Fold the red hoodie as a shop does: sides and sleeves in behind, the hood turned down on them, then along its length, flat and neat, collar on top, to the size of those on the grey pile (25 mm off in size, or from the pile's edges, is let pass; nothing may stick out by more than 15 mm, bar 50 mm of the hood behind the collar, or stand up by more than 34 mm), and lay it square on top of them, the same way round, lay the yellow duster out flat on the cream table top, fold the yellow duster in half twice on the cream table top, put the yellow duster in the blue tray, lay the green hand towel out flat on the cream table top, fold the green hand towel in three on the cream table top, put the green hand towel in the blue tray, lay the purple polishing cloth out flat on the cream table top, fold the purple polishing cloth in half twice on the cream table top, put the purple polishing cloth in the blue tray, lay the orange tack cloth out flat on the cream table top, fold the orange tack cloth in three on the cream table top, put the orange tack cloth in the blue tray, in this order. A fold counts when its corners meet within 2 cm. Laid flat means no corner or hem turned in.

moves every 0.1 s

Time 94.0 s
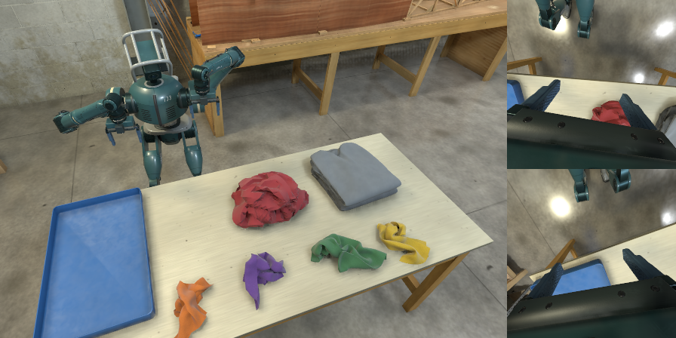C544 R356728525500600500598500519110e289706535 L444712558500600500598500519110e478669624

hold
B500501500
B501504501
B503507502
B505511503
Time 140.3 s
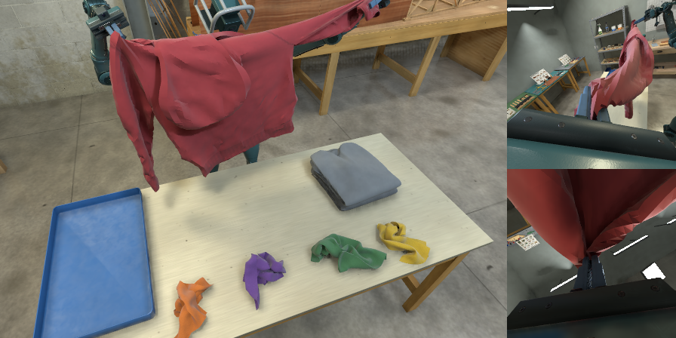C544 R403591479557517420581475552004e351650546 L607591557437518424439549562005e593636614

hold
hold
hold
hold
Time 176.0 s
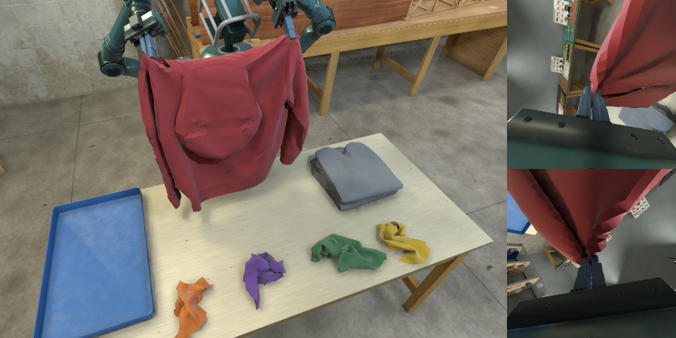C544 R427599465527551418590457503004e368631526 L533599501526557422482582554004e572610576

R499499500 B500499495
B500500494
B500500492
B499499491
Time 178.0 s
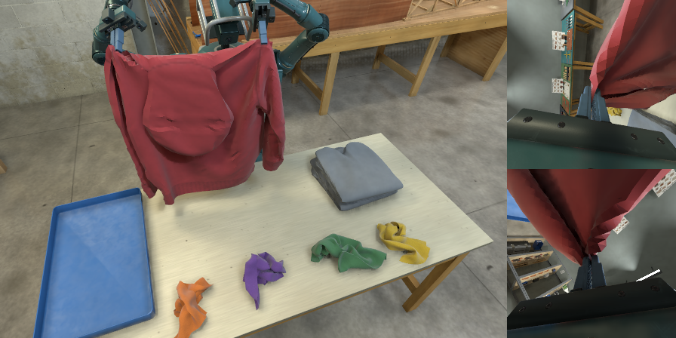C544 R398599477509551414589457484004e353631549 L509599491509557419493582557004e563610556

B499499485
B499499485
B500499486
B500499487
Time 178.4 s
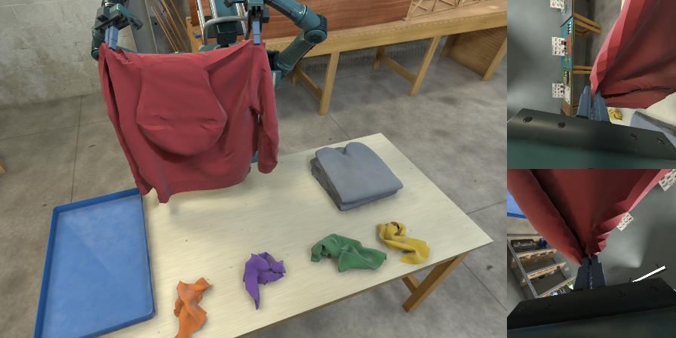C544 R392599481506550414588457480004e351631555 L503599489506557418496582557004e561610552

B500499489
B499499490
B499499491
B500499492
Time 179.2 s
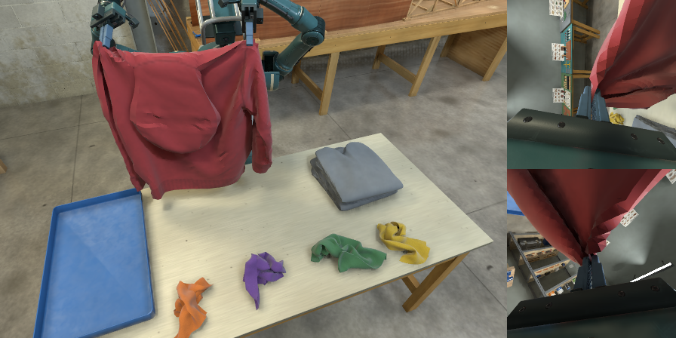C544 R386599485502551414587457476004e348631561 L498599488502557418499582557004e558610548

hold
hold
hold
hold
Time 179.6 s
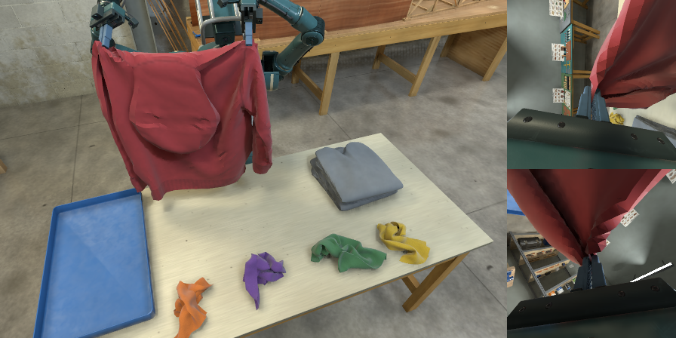C544 R386599485502551414587457476004e348631561 L498599488502557418499582557004e558610548

hold
hold
R500498501500500500500
hold
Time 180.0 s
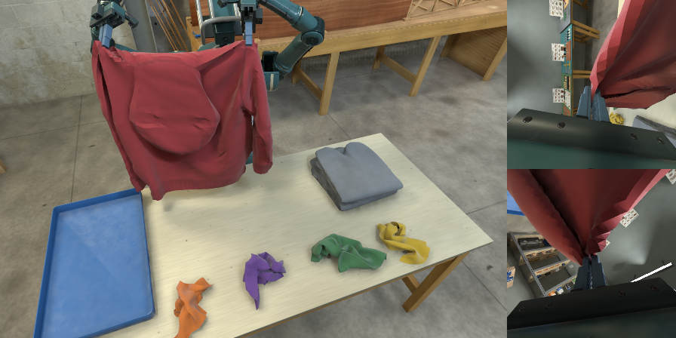C544 R386599485502551414587457476004e348630561 L498599488502557418499582557004e558610548

hold
hold
hold
hold
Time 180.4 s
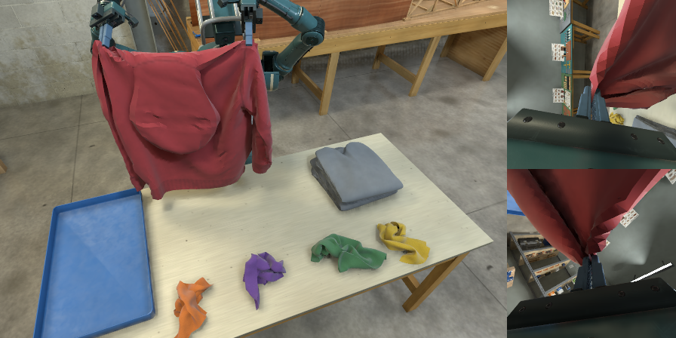C544 R386599485502551414587457476004e348630561 L498599488502557418499582557004e558610548

hold
hold
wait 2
R500498501500500500500
hold
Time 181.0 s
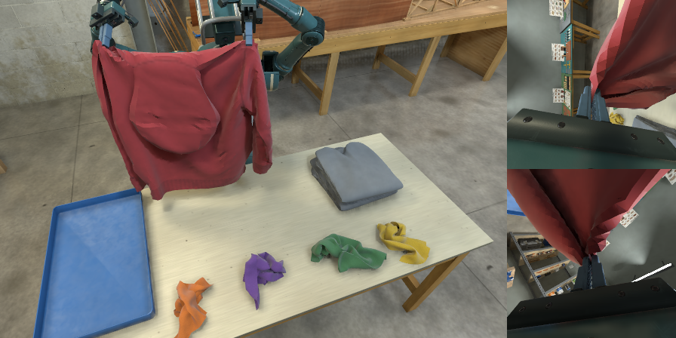C544 R386599485502551414587457477004e348630561 L498599488502557418499582557004e558610548

hold
hold
hold
hold
hold
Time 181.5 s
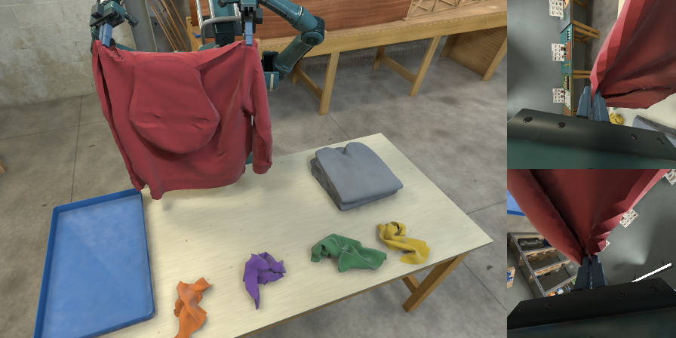C544 R386599485502551414587457477004e348630561 L498599488502557418499582557004e558610548

R500498503499503499500 L490499488499503497500
R500497505499506497500 L479498475497506494500
R499498504498506497500 L474498469496507493500
R498498504498506497500 L475497468496507493500
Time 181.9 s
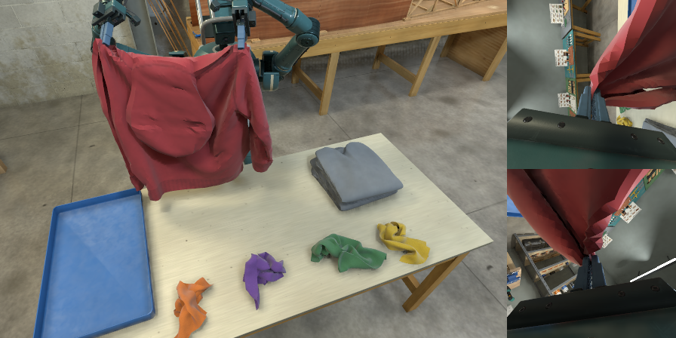C544 R386598487498550413584454472004e348630561 L490599479500555417508583555004e551610543

R499497505499507497500 L476497469496507493500
R501496506499507497500 L476497469496508493500
R501496506498506497500 L476498469495508493500
R500497505498506496500 L476499469495508493500
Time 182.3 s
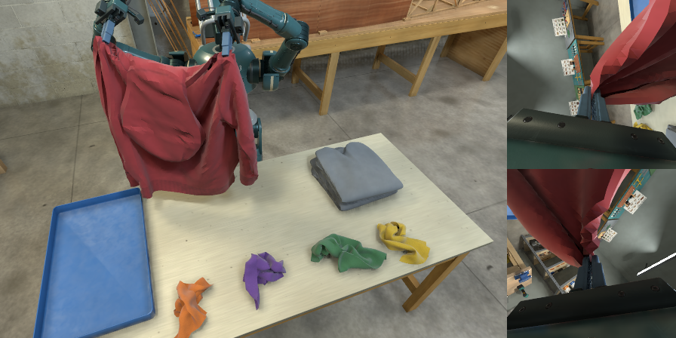C544 R386597489492548413578449465004e349628562 L480598464496551414523584549004e540611537

R499497505499506496500 L476498470496507493500
R499497506499506497500 L475498470496507493500
R499497506498507497500 L475498471495507493500
R500497505498507497500 L476498472496508494500
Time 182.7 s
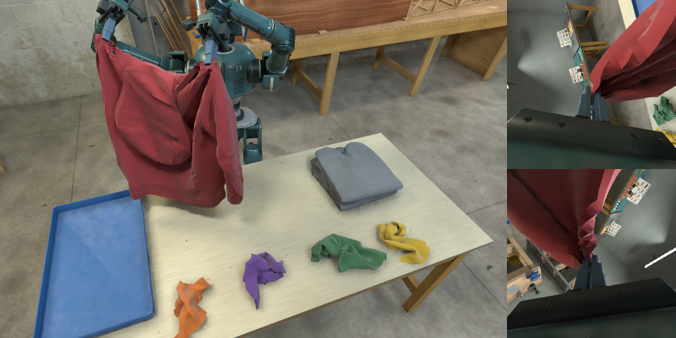C544 R385596491486548413572444458004e350627562 L469598451492548412537583542004e527613533

R500497505499506497500 L476497472496508494500
R500497506499506497500 L477497471496507493500
R500497505499505497500 L480497476496506494500
R500498504499504498500 L483497481496505496500
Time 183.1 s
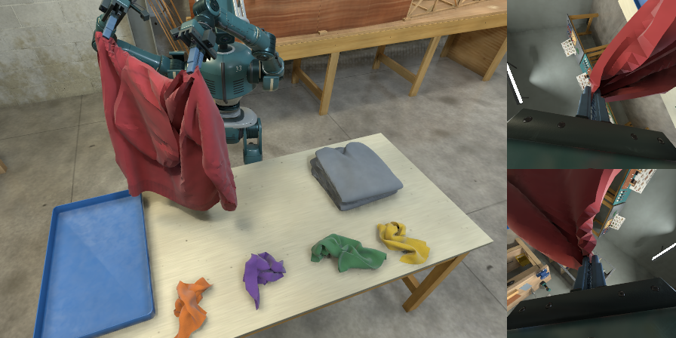C544 R385595493481547414565440453004e351625562 L459598438487545412549580534004e509617531

R500498504499504498500 L490497487497503497500
R500498504499503499500 L496498494e468507509
L499498499
R501499501 L501499500
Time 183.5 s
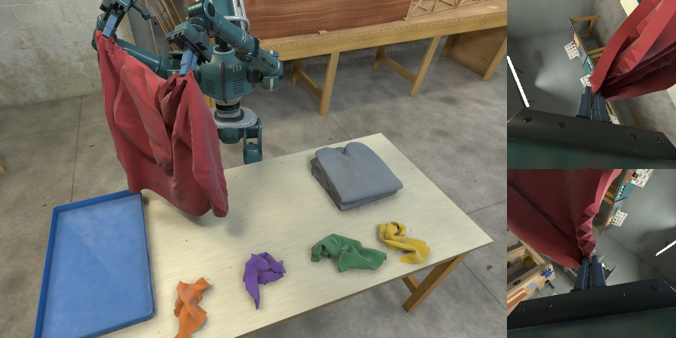C544 R385595494479547414562439451004e351625562 L456597435485543411552580530004e496620533

hold
hold
hold
hold
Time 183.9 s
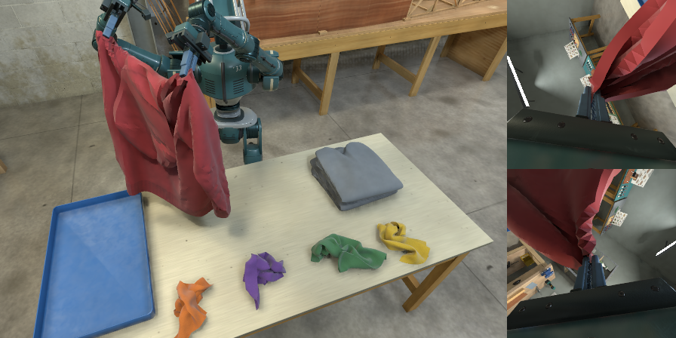C544 R385595494479547414562439451004e351625562 L457597434486543411552580531004e496620533

hold
hold
hold
hold
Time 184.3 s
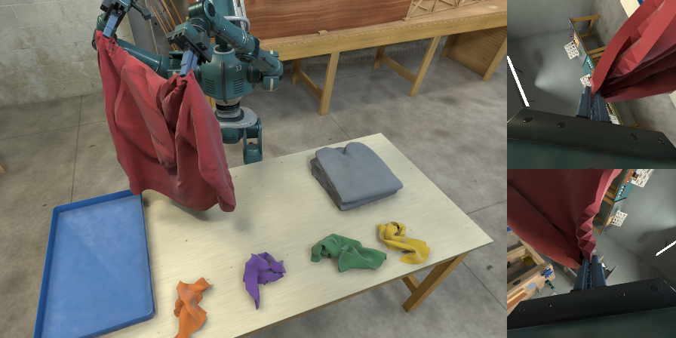C544 R385595494479547414562439451004e351625562 L457597434486543411552580531004e496620533

hold
hold
R501499500 L502499500
R504499499 L505499499 B499498498
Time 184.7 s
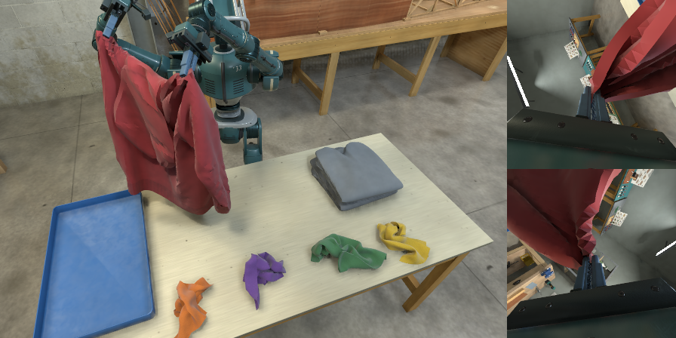C544 R385595494479547414562439451004e351625562 L457597434486543411552580531004e496620533

R508499497500499500500 L509499498 B498495496
R510499495 L512499498499499500500 B497493495
R512499494499499500500 L515499497 B497492494
R515499493499499500500 L519499496500499500500 B496490492
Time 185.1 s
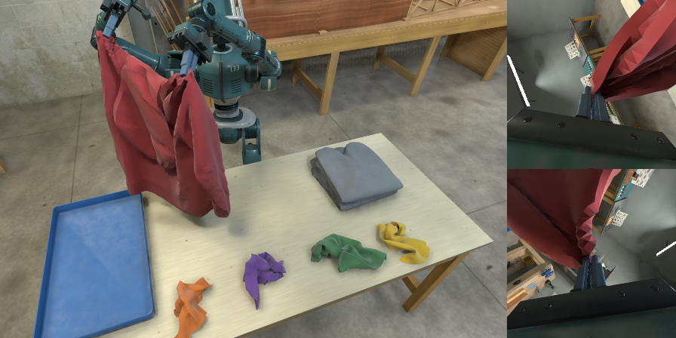C544 R385595494478547414562439451004e350623563 L457597435485543411552580530004e502619530

R519499491500498500500 L523499495500498500500 B495488491
R520499490500498499500 L524499495500498499500 B495487490
R520499490499498500500e510493494 L525499495500498499500 B495487489
R522499489499498500500 L526499494500498500500 B494487489
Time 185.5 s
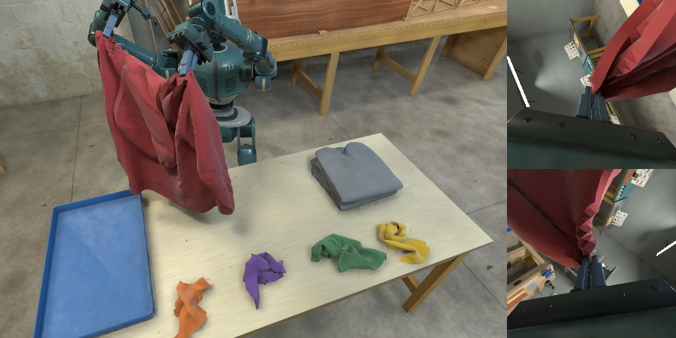C544 R385595494478547414562439451004e348620566 L457597434485544411552580530004e503619529

R522499490500498500500 L526499494499498500500 B494486489
R522499491500497500500 L526499495499498500500 B495486490
R520499490 L524500495500498500500 B495487490
R518499490499499500500 L522500495500498500500 B495488491
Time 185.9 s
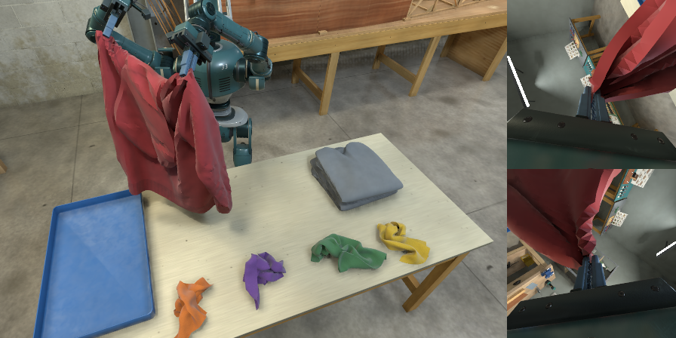C544 R385595494479547414562439451004e346617568 L456597434485543411552580530004e504619529

R517499492499498500500 L521499496 B495489492
R514499495 L517498497500499500500 B496491493
R510499496500499500500 L513499497500499500500 B497494494
R507499496 L509500498 B498496496
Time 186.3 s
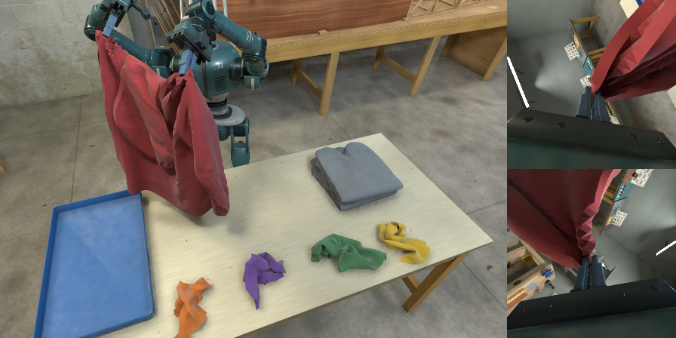C544 R385595494479547414562438451004e344615569 L456597435485544411552580530004e503619529

R505499497 L507500499 B499497498
R504499499 L504499500499499500500
R502499499499499500500 L503499500 B500500499
R503499499 L505499500 B500500497
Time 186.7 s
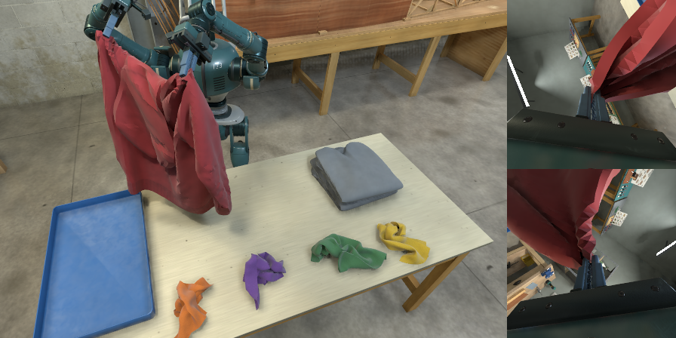C544 R385595494479547414562438451004e344615569 L457597435485543411552580530004e504619529

R504499499500499500500 L507499500500499499500 B500500495
R505499498500499500500 L508499501 B500500493
R506499497500499500500 L509498501499498500500 B500500492
R508499496499498500500 L511499501e511497502 B500501491
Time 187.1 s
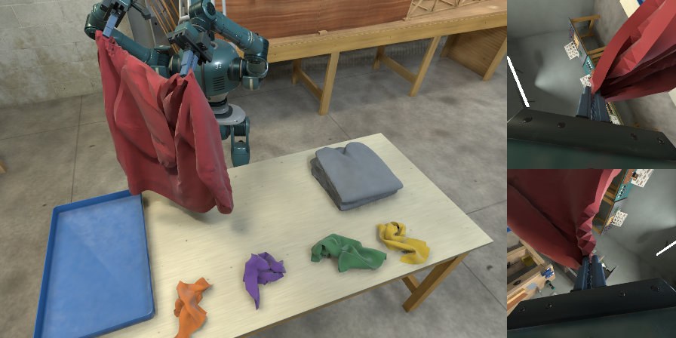C544 R385595494479547414562439451004e345614570 L457597434486543411552580530004e504619528

R509499495499497500500 L514499501500498500500 B500501489
R510499495 L516499501500497500500 B499500487
R510499494500498500500 L516499501500497500500 B499500486
R511499494500497500500e504497497 L517499502500497499500 B499501485
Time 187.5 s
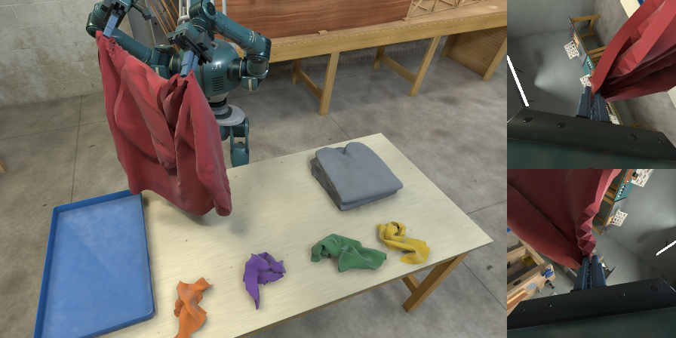C544 R386595494479547414562439451004e346614572 L457597435486544411552580531004e507619527

R513499493500496500500 L520499501499497500500 B500501483
R515499492499496500500 L522499501499497500500 B500501482
R515500491499496500500 L523499501500496500500 B499501481
R514499492500496500500 L523499501500496500500 B499501480
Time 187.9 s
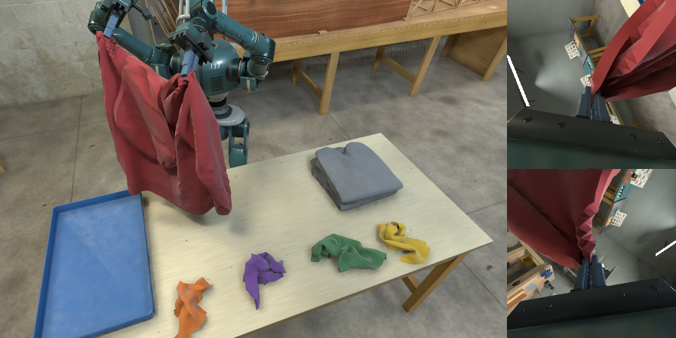C544 R386595493479547414562439451004e347613576 L457597434486543411552580531004e510618524

R515498493500496500500 L524499502500496499500 B500500479
R516498491499496500500 L526499502500495499500 B500500479
R516500489499496500500 L526499501500495500500 B499501478
R517500490500495500500 L527499501499496500500 B499501477
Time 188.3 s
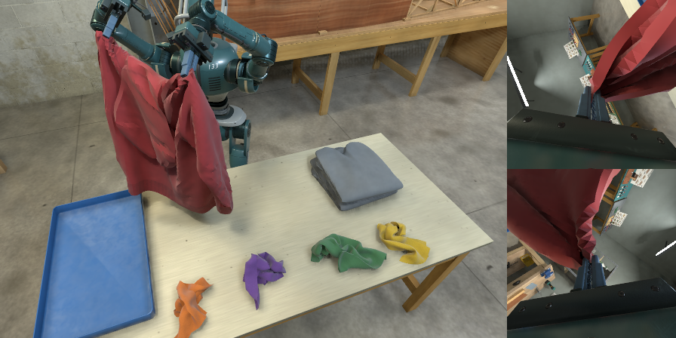C544 R385595493479547414562438451004e349612579 L457597434486544411552580531004e512618521

R519498491500495500500 L528499502499496500500 B499501477
R518498490499495500500 L527499501500495500500 B499501477
R518499489499495500500 L527499501500495500500 B499501476
R517500490500496500500 L527499502500495500500 B499501476
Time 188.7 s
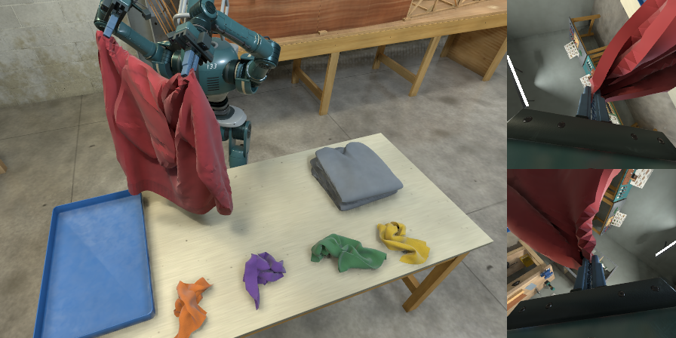C544 R386595493479547414562439451004e351612582 L457597435485543411552580531004e514619518

R518499490500495500500 L528499502500495499500 B499501476
R519499490499495500500 L528499501499495499500 B500501477
R518499490499496500500 L528500501499495500500 B500501477
R517499489500496500500 L527500501500496500500 B499501477
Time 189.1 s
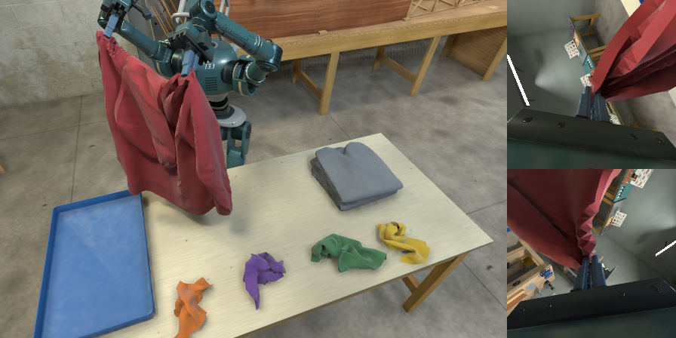C544 R386595493479547414562439451004e354611585 L458597434486543411552580531004e516620514

R517499490500495500500 L526499502500496500500 B499501477
R517499492499495500500 L526498502500495500500 B499501478
R515499492499496500500 L524499501500496500500 B499501479
R515499491500496500500 L523499501500496500500 B499501480
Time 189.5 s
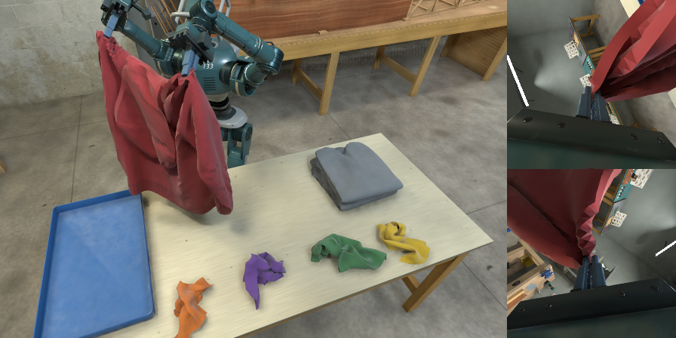C544 R386595493479547414562439451004e357611588 L458597435486543411552580531004e516622511

R515499491500496500500 L523499501499496499500 B500501481
R514499492499497500500 L521499501499496499500 B500500482
R512499493499497500500 L519500501500497500500 B499500483
R511499494500497500500 L518499502500497500500 B499501484
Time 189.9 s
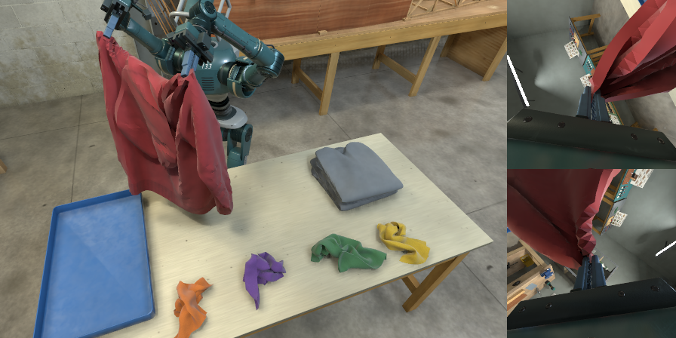C544 R386595493479547414562439451004e360611590 L457598434486543411552580531004e516623509

R511499495500497500500 L518498502500497500500 B500501486
R511499495499497501500 L516499500500497500500 B500500488
R508499495499498500500 L513500500 B500500489
R506499496500498500500 L510499501499498500500 B500501490
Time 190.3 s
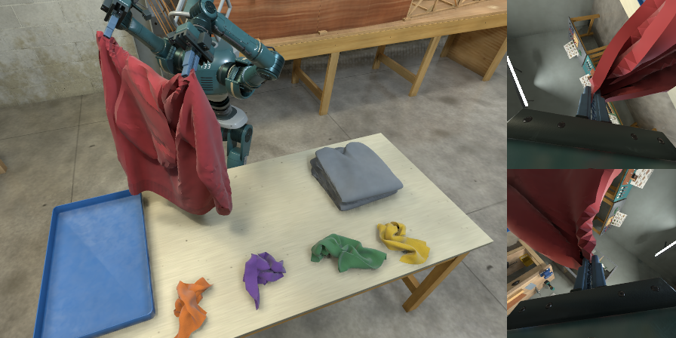C544 R386595493479547414562439451004e361611591 L458597434486544411552580531004e516624507

R507499497 L509499501 B499501491
R506499498499499500500 L509500501500499500500 B499500493
R504498499499499500500 L507499501500499499500 B500500495
R501499500 L503498501 B500500497
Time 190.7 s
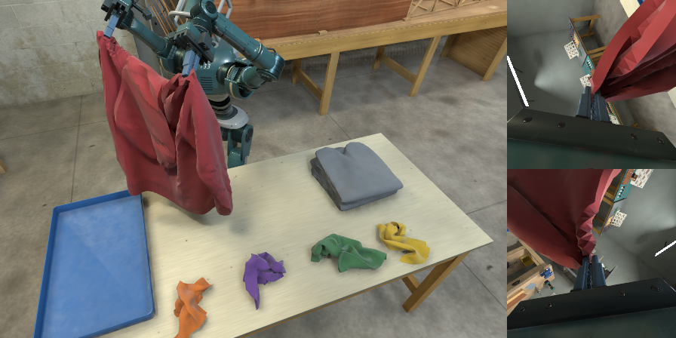C544 R386595493479547414562439451004e363611592 L458598435486544411552580531004e516625505

hold
R500499501 L499499500 B500500499
R501498501 L501499501 B500500497
R502499499500499500500 L504499502499499500500 B500501495
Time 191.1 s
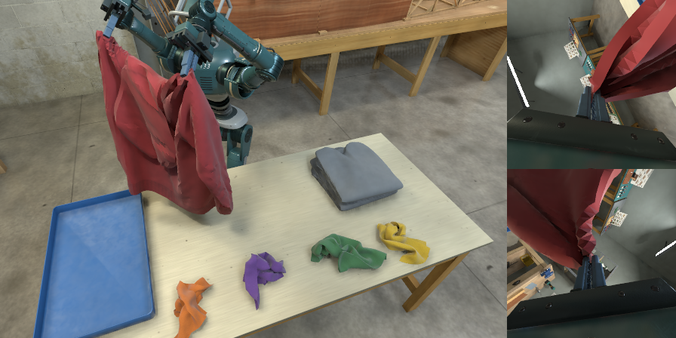C544 R386595494479547414562439451004e363611593 L457597434486544411552580531004e516624505

R504499498 L508499501 B500501493
R507499496499498500500 L511499500500498500500 B499501490
R509499495499498500500 L514500501500497500500 B499501488
R509499495500497500500 L515499502499497500500 B499502486
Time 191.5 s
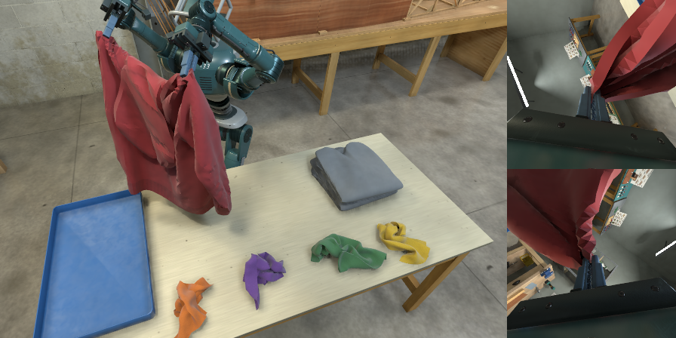C544 R386595494479547414562439451004e364611594 L457597435486543411552580531004e516625504

R511499494500497500500 L517499502499497500500 B499502484
R512500492500497500500 L520499501500496500500 B499502482
R513499492499496500500 L521499501500496500500 B499502481
R513499492499496500500 L521499502500496499500 B499502480
